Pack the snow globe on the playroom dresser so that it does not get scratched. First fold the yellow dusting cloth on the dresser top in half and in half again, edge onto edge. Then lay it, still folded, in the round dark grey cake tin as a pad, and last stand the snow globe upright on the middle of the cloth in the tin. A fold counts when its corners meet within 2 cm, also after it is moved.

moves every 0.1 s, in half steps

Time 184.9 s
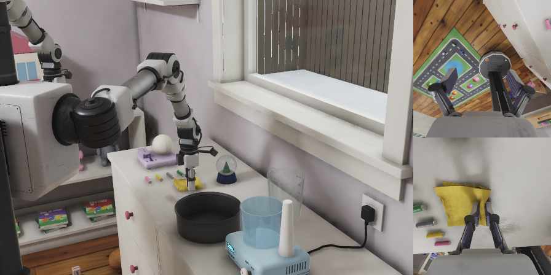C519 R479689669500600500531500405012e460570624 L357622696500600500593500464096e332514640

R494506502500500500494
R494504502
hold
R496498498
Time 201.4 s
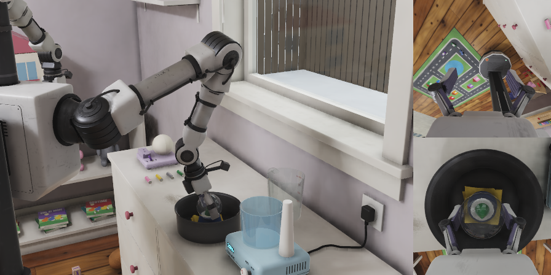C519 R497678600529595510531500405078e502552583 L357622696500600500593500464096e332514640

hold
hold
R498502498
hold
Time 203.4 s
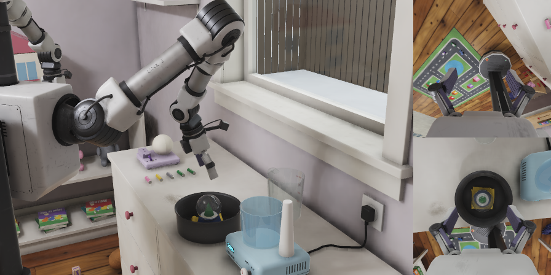C519 R497646599529595510531501405096e502530552 L357622696500600500593500464096e332515640

hold
hold
hold
hold
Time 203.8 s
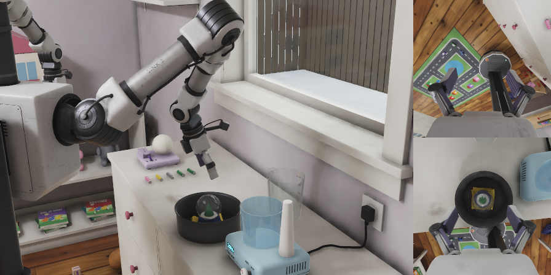C519 R497646600529595510531500405096e502530552 L357622696500600500593500464096e332515640

R494500496
hold
R494500498
hold
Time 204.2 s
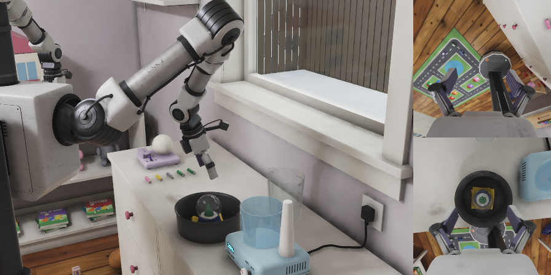C519 R497646599529595510531501405096e502530552 L357622696500600500593500464096e332515640

hold
hold
hold
hold
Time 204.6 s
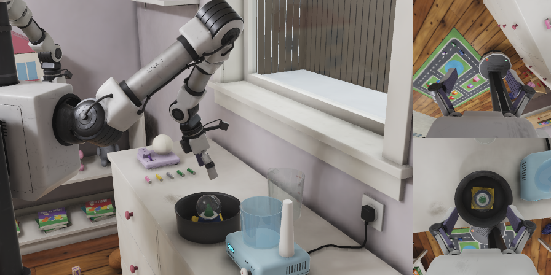C519 R497646599529595510531501405096e502530552 L357622696500600500593500464096e332515640

hold
hold
hold
hold
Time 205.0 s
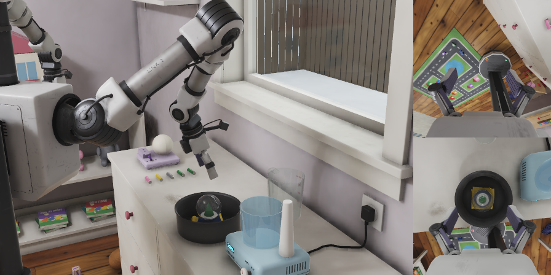C519 R497646599529595510531501405096e502530552 L357622696500600500593500464096e332515640

done
